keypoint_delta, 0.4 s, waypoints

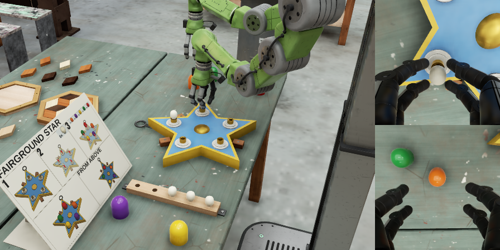R 34 765 1661, 0 100 0, -34 0 -94, 82, tips 18 -49 147, 18 49 147, -18 49 147, -18 -49 147. L 60 850 1387, 0 100 0, -58 0 -81, 24, tips 19 20 147, 18 -20 147, -18 -20 147, -18 20 147. Base. Camera 941, 0 57 82, 100 0 0

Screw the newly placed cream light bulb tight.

R500500500501500504498500496t500500500i500500500m500500500r500500500 L500500500537500488463500511t500500500i500500500m500500500r500500500 B500500500
